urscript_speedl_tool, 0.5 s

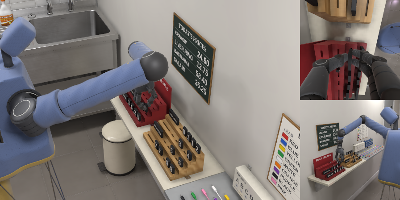R -13 1329 1834, 8 100 4, -92 9 -38, 7, tips 0 -15 175, 15 15 177, -15 15 177. Base. Camera 1449, 0 58 82, 100 -1 0

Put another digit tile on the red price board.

speedl(in_tool([0.001, 0.001, 0.027, 0.01, 0.01, 0.02]), a=5)
rq_move(255)
set_thumb([0.000, 0.000, 0.000])
set_index([0.000, 0.000, 0.000])
set_middle([0.000, 0.000, 0.000])
set_base([0.000, 0.000, 0.000])
